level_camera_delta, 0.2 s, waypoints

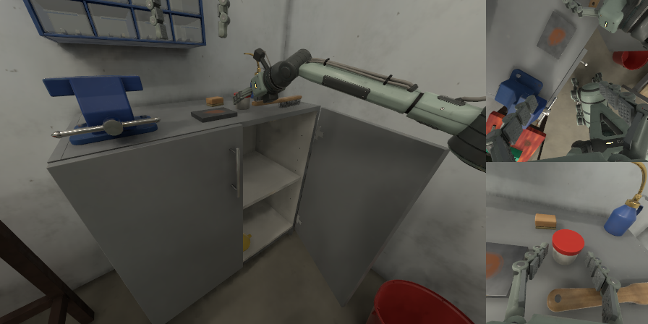R 13 109 640, -43 43 79, 88 0 48, 75. L -103 -45 423, 0 100 0, 99 0 -17, 116. Camera 497, 0 50 87, 100 0 0

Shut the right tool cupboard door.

R531473471508498499500 L500500500
